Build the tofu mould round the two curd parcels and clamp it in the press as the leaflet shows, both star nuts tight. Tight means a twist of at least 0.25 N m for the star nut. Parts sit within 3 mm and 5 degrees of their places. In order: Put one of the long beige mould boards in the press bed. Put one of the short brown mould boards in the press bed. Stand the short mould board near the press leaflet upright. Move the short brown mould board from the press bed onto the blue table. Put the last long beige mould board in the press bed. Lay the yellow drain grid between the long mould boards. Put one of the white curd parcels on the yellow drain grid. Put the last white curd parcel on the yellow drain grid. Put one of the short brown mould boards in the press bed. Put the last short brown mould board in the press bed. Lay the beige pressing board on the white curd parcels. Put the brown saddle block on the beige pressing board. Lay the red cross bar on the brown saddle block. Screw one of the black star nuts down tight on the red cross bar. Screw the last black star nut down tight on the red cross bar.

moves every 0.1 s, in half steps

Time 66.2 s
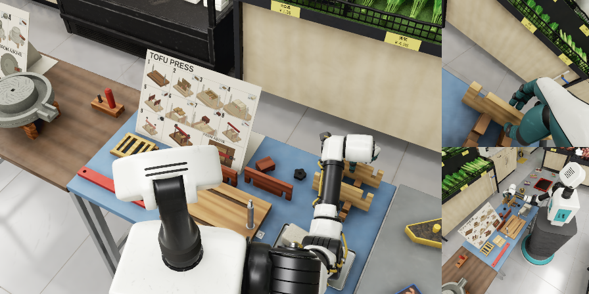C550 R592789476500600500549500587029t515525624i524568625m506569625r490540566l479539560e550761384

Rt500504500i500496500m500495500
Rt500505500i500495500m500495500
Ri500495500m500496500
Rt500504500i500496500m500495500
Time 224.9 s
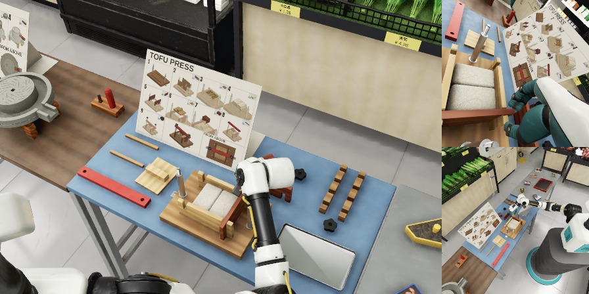C550 R509776448497600505456494590026t515526624i524567625m506568625r490540566l478539559e518751348

R530504533508560500500
R531504531508558498500
R530506533508558498500
R530508533506560498500
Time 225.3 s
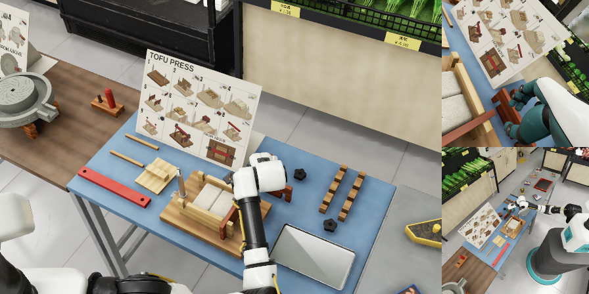C550 R517777456499599512498488599026t515526624i524567625m506568625r490540566l478539559e510757350

R528512533506560498500
R526514533506558496500l501500500
R523518529506552496500
R519522525504544496500
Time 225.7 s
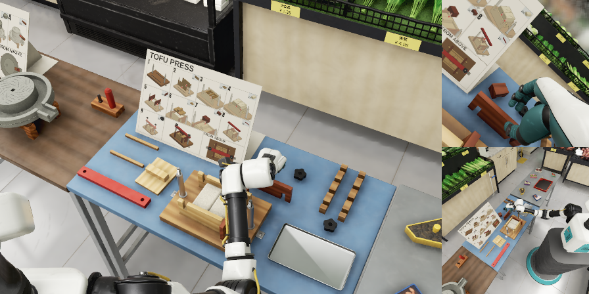C550 R523780462505599515537484592026t515526624i524567625m506568625r490540566l479539559e498762358

R511528515502530496500
R504526508500516498500
R500518502500506498500
hold
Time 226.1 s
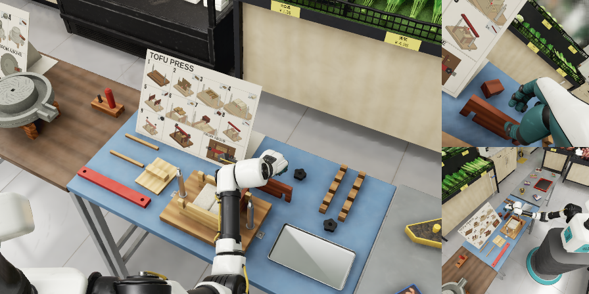C550 R525784465508599515550483585026t515526624i524567625m506568625r490540566l479539559e492764361

hold
hold
R498514500t500497500i500503500m500503500
R498528500
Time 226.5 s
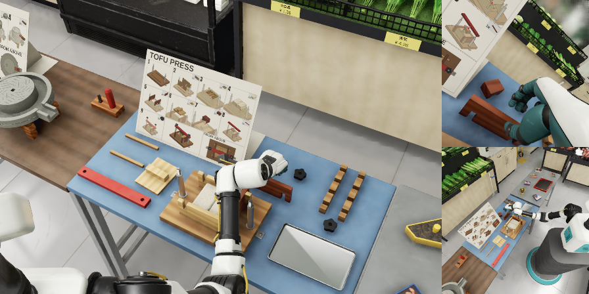C550 R525785465509598515549482585027t515526624i524568625m506568625r490540566l479539559e492764361

R498530500m500502500
R500522498
R500512498
hold
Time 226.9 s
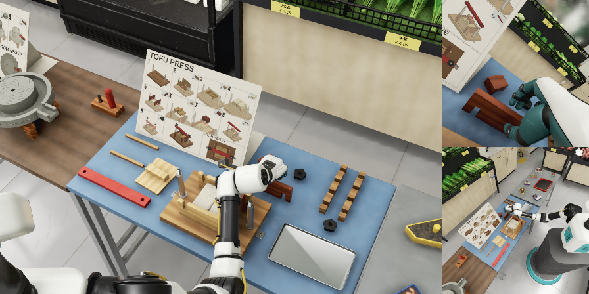C550 R525791465509598515549483585032t515523624i524570625m506570625r490540566l479539559e491765360

R498500498
hold
Rt500505500i500495500m500495500
hold
Rm500495500
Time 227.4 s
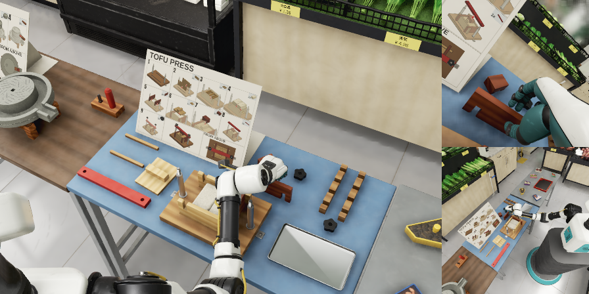C550 R525791465509598515549482585024t515527624i524566625m506566625r490540566l479539559e491765360

Rt500504500i499495500m500495500
Rt500504500i500495500m500495500
Ri500495500m500495500
Rt500504500i500495500m500495500
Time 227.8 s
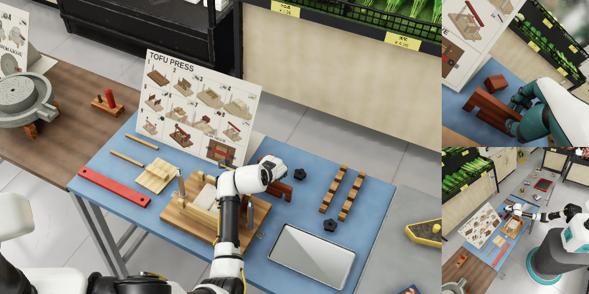C550 R525791465509598515549482585014t515531624i524560625m506561625r490540566l479539559e491765360

Rt500504500i500495500m500495500
Rt500504500i500495500m500495500
Rt500499500i500494500m500494500
Rt501507498i499496499m500497498
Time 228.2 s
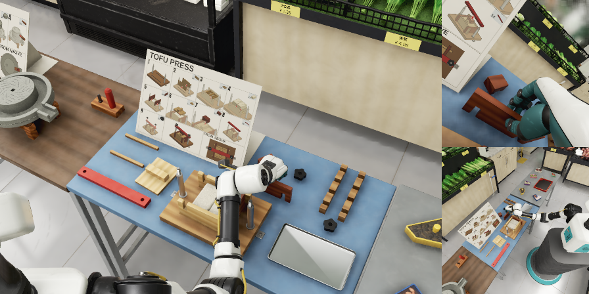C550 R525790465509598515549482585010t515531625i524556626m507556626r490540566l479539559e491765360

Rt502516494i498494497m499494496r500500497l500500498
Rt502524491i498493496m499493495l501500497
R498498500i498492496r500500497
R496492500i498490496m500491496r500500497l501501497
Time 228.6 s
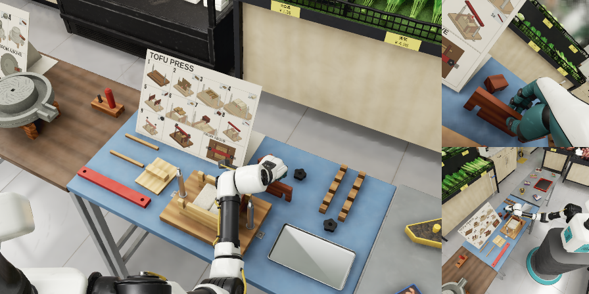C550 R525791465509598515549483585007t515535624i524557625m506557625r490540563l479539557e491765360

R496476500t502520493i498489496m500490495r500500497
R496458500500498500500l500500498
R492428496500490500500r500500497l500500498
R485406487500478502500
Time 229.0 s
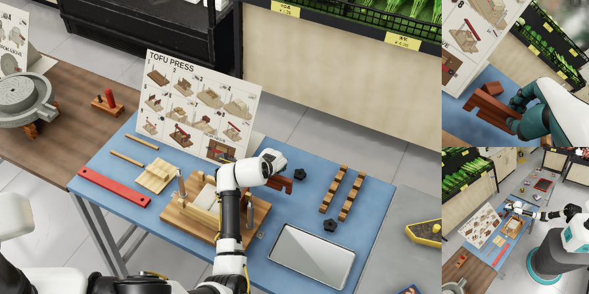C550 R524782465508598515547483586007t515534624i524556625m507556625r490540560l479539554e493763361

R473404477502462502500
R461418468502450502500i497491496r500501498l500501498
R454438464500442504500
R452456464500440504500
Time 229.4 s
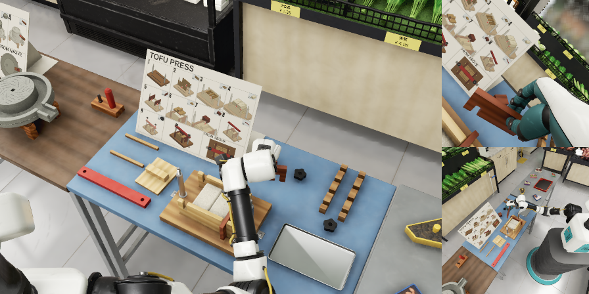C550 R516764458501598518512482598007t515535624i523556625m507556625r490541557l479540552e507757355

R452470466500440504500t503521492r499501499l500501499
R453478468498442504500
R457484472498448504500
R465492476500458504500i499490496r500502499l500501500
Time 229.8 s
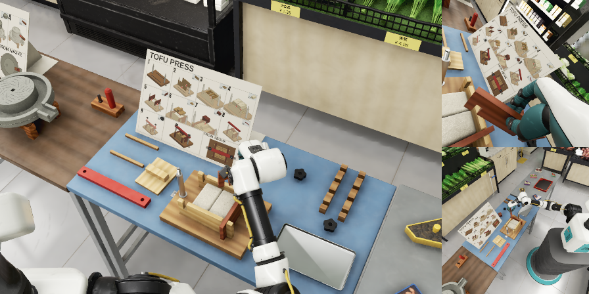C550 R507760452493599515475483595007t515535624i523556625m507556625r490541556l478541551e520748348

R475496483500468504500
R483496487500480504500
R490498494500490502500
hold
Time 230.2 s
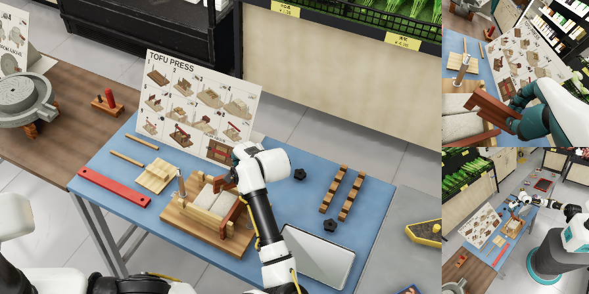C550 R504760450489598514463483591007t515535624i524556625m507556625r490543556l478542551e524744346

hold
hold
B499498504
B495494516
B490487533
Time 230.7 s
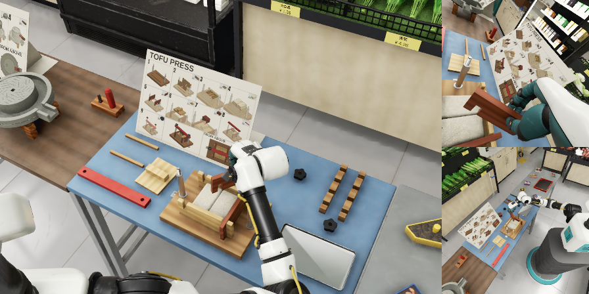C550 R502760452489598514460483590007t515535624i524556625m507556625r490543556l478542551e524744348

B486480549
B483475561
B482472567
B482472568
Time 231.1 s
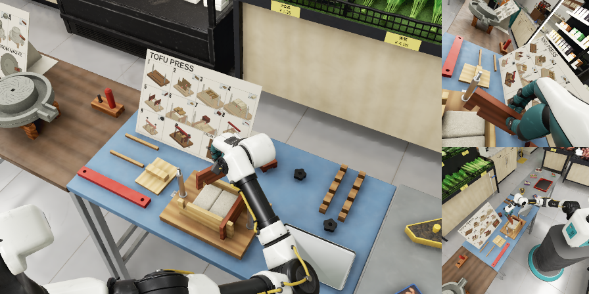C550 R489760458486598512445483582007t515535624i524556625m507556625r490543556l478542551e529744359

B483474563
B485478554
B488483542
B493490525
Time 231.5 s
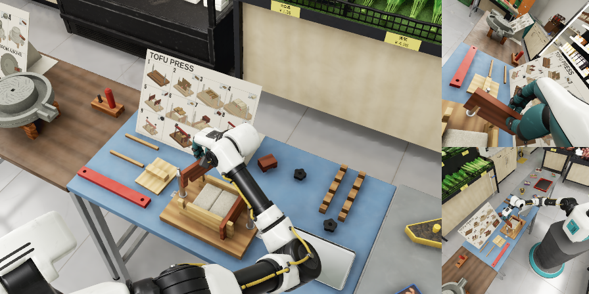C550 R477760462485598510434483573007t515535624i524556625m507556625r490543556l478542551e531744371

hold
hold
hold
hold
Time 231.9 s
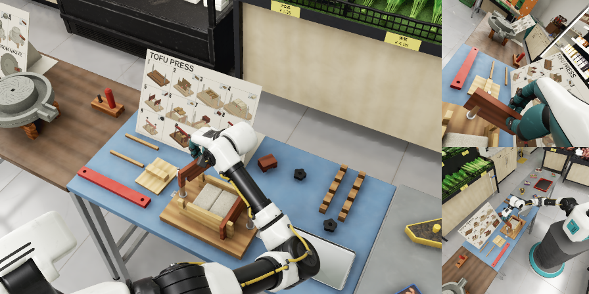C550 R476760462485598510433483572007t515535624i524556625m507556625r490543556l478542551e531744372

hold
R496502494500494500500
R491504488500488500500
R485510479500478502500
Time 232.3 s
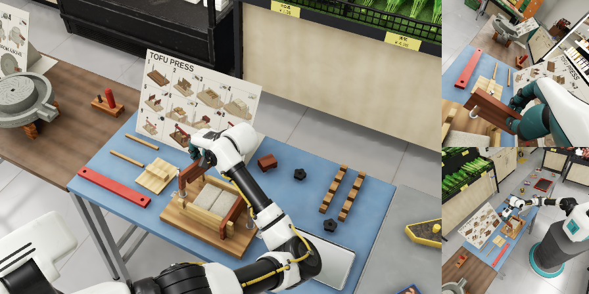C550 R475760461484598509429483568007t515535624i524556625m507556625r490543556l478542551e531744372

R481514473498470502500
R481514471498468502500
R483512475498472502500
R489512481498480500500
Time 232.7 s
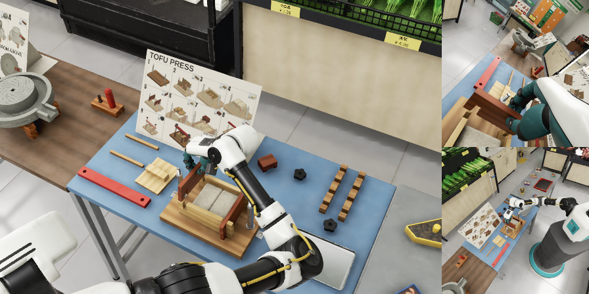C550 R472764455482598504417482552007t515535624i524556625m507556625r490543556l478542551e532743372

R492512490500488500500
R494508496
hold
hold
hold
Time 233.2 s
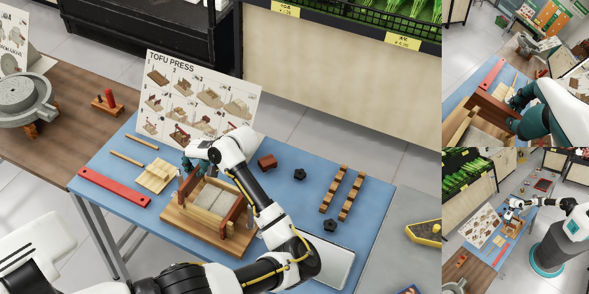C550 R471765454481598503415482549007t515535624i524556625m507556625r490543556l478542551e531744372

R496500500496502492500
R494500500493502484500
R492504500495500486500
R496510500498500494500
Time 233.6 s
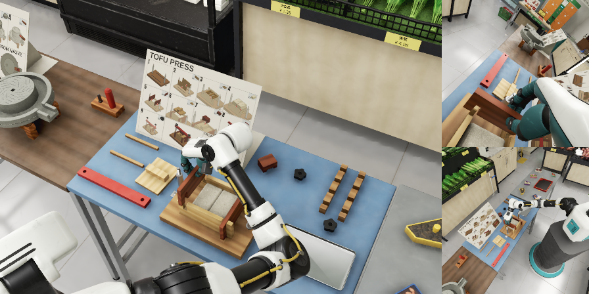C550 R471765454489599500414490550007t515535624i524556625m507556625r490543556l478542551e525748375

R498516500
R500522498
R500534498
R500542500
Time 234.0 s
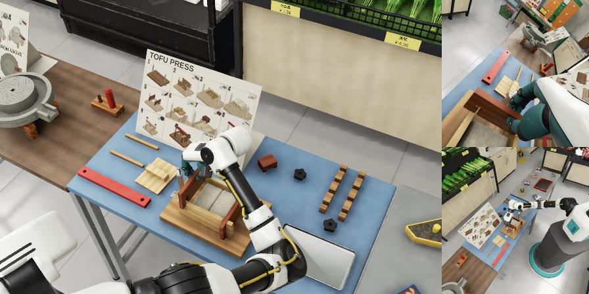C550 R471770455489599500414491550007t515535624i524556625m507556625r490543556l478542551e524750373

R500530500
R498512498
R498500498
hold
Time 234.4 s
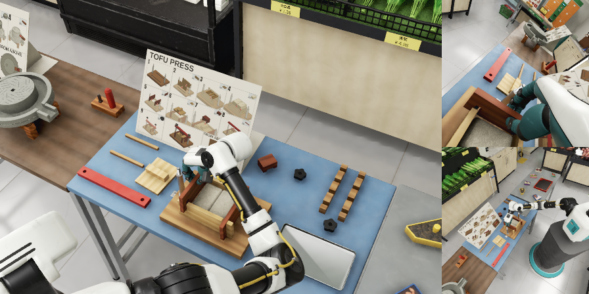C550 R471774455489599500414491550007t515535624i524556625m507556625r490543556l478542551e523752372

hold
R496496498498500498500
Rt504521492i498491497
R496500498
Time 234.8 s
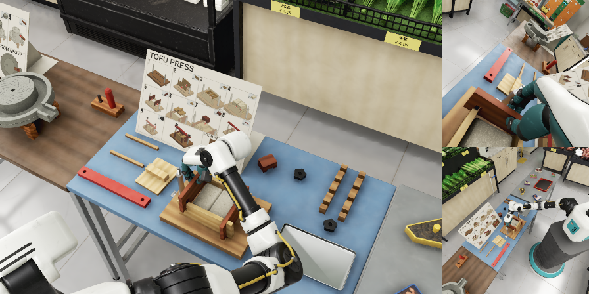C550 R471774454490600499414492551007t516535624i524556625m507556625r490543556l478542551e522752373

R496506498
R498510498
R498510496
R498506496
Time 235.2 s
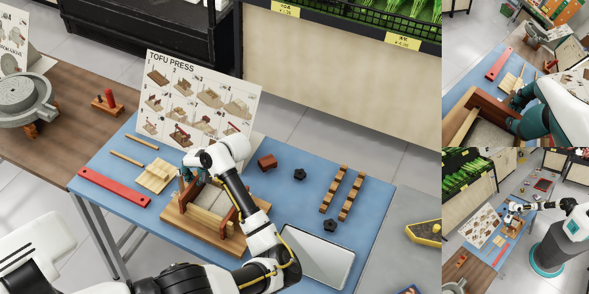C550 R470776454490600499414492551007t516535624i524556625m507556625r490543556l478542551e522753372

R496504496
R496506498
R496510498
R496510498502500498500
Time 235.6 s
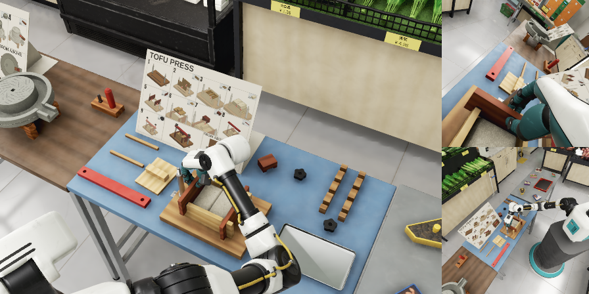C550 R470777454490600500414492550007t516535624i524556625m507556625r490543556l478542551e521754372

R496510496504500498500
R496512496504500498500
R498500498500500500500
hold
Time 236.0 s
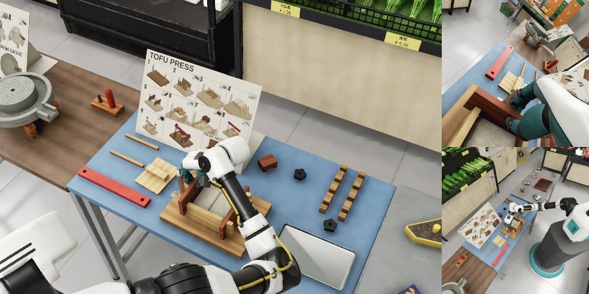C550 R470777454491600501414492550007t516535624i524556625m507556625r490543556l478542551e521754371

hold
hold
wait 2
R498490498
R500480498
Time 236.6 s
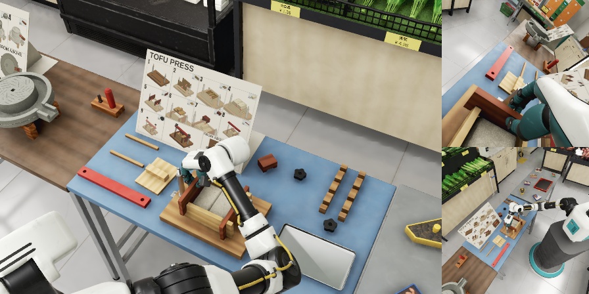C550 R470777454491600501414492550007t516535624i524556625m507556625r490543556l478542551e521754371

R500480502
R502488502500500502500
R502494502
R502498500500500502500
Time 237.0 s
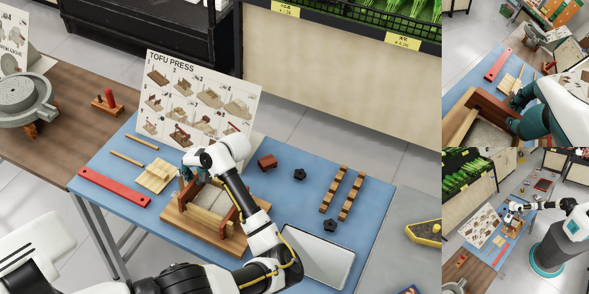C550 R471774454490599501414491550007t516535624i524556625m507556625r490543556l478542551e523752372

hold
hold
hold
R496498500498498498500
R496498500498494498500
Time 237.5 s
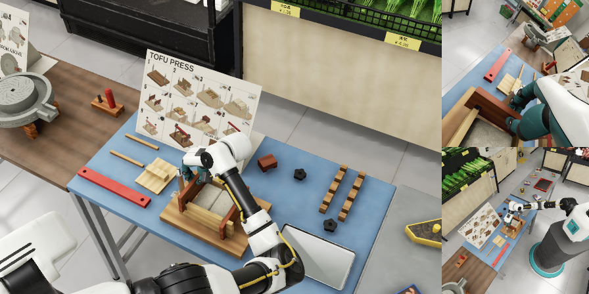C550 R471774454490599500414491550007t516535624i524556625m507556625r490543556l478542551e522752372

R496502500
R498508500t502521492m498491496
R498510498
R498508498
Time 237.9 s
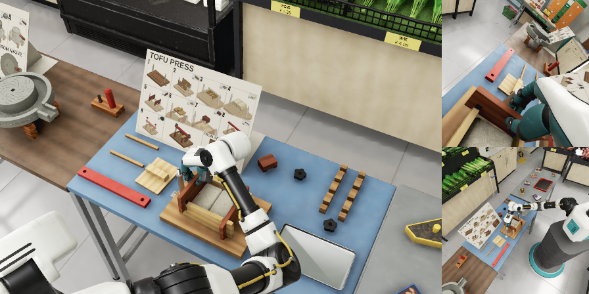C550 R470775455490600500413491548007t516535624i524557625m506556625r490543556l478542551e521753373

R498508498
R498510498m500492497
R498512498
R498498498
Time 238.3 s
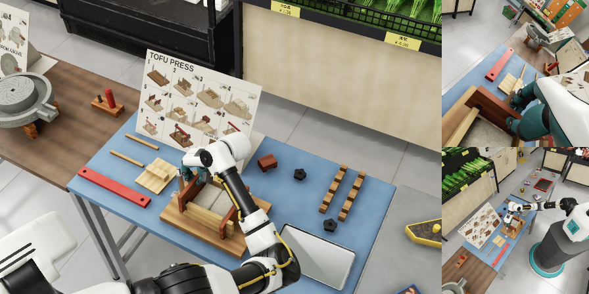C550 R470776455490600500413491548007t516535624i524557625m506556625r490543556l478542551e521753373

R498498498
hold
hold
hold
hold
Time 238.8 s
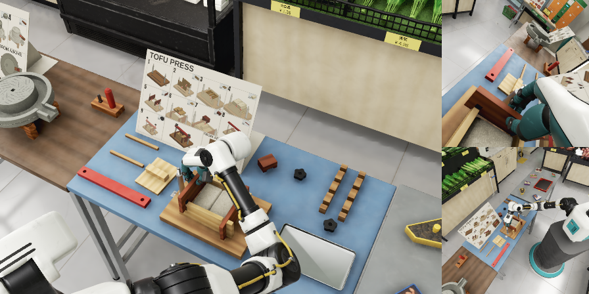C550 R470775455490600500413492548007t516535624i524557626m507556625r490543556l478542551e521753373

R498496496
R498492494502498500500
R500492494504498500500
hold
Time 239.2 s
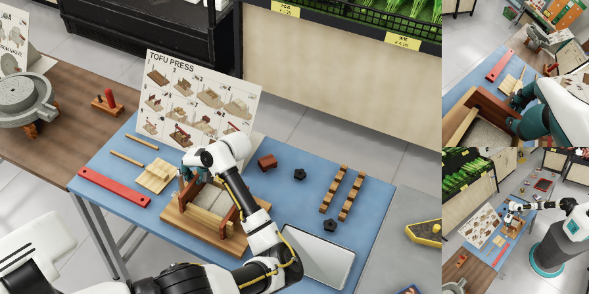C550 R471774454490599501412491547007t516535624i524557626m507557626r490543556l478542551e522752373

hold
hold
hold
R498498502502502498500
R498500502
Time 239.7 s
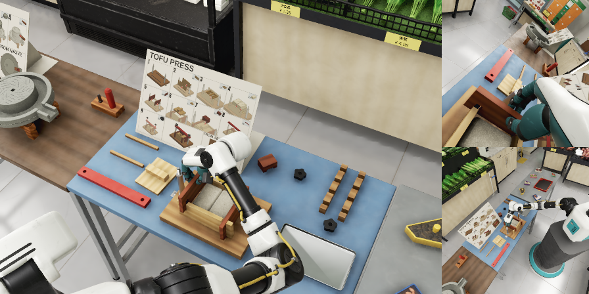C550 R471774455491600502413491548007t516535624i524557626m507557626r490543556l478542551e523752372

R496504500
R498508500
R498510498t501520493i498490496m499490496
R498508498
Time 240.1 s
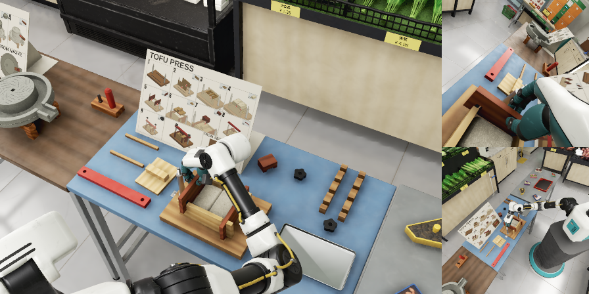C550 R470776454491600502413491548007t515535624i524557626m506557626r490543556l478542551e522753372

R496506496
R496504496
R498508496
R498510498502500500500
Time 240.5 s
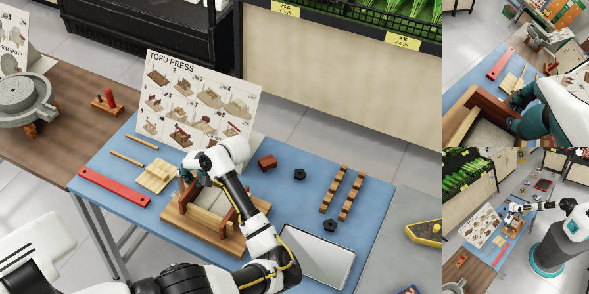C550 R470777454491600502413491548007t515535624i524556625m506556626r490543556l478542551e522753371

R496512498504500498500
R496512496506500498500
R496512496506500498500
R496512498
